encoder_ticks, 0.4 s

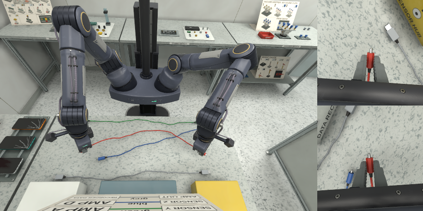R joints -21 38 -26 94 -20 45 67, 526 -246 866, 13 -17 -98, -80 -60 0, 13. L joints 37 46 53 93 -71 72 89, 530 285 864, 13 15 -98, 78 -63 0, 13. Torso joints 454. Base. Camera 778 56 1490, -63 4 -77, 0 100 5
1811,2477,1754,3121,1815,2561,2807,13,2466,2569,2649,3103,1240,2866,3065,13,454,0,0,2048

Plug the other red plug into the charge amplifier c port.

1755,2554,1847,3040,1804,2585,2714,0,2515,2592,2677,3038,1238,2845,2765,0,453,0,0,2048
